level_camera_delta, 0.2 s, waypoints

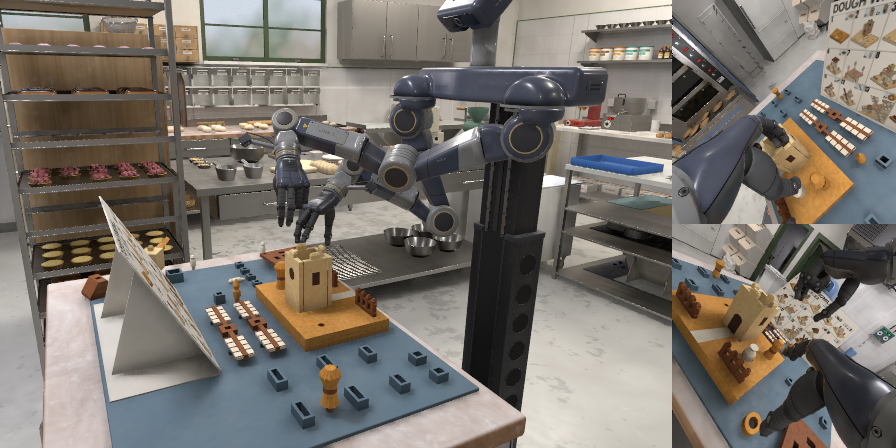R -51 426 1283, -19 95 -25, -57 -31 -76, 96, tips 15 -12 123, 23 106 124, 6 106 125, -10 40 66, -21 39 60. L -121 326 1154, -6 100 -7, -25 5 97, 55, tips 15 -12 124, 24 -81 125, 7 -82 125, -10 -40 66, -22 -39 59. Base. Camera 1448, 0 28 96, 100 -1 0

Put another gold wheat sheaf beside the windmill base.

R501500500500498500500t500500500i500500500m500500500r500499500l500500500 L530510410500526497499t500500500i500500500m500501500r500499499l500500500 B500500500
